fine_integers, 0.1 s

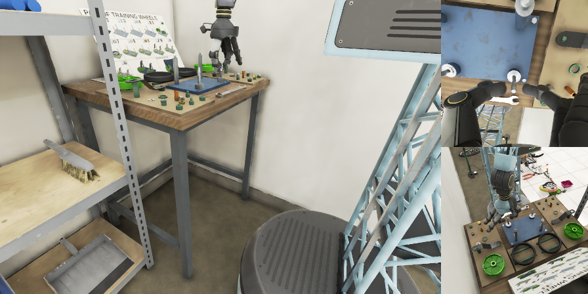R 592 -253 874, 0 0 -100, 0 -100 0, 28, tips 0 -27 158, 30 125 156, 0 25 160, -30 121 160. Base. Camera 146 586 1012, 40 -78 -49, -88 -48 3
59239,-25266,87445,-31384,28,9,2830,0,-2701,15765,3034,12530,15627,0,2459,15989,-3034,12111,16020,0,0,0

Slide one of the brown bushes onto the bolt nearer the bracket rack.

59172,-25279,90014,-31382,-109,10,2860,0,-2734,15769,3034,12448,15693,0,2472,15980,-3034,12479,15666,0,-1,0
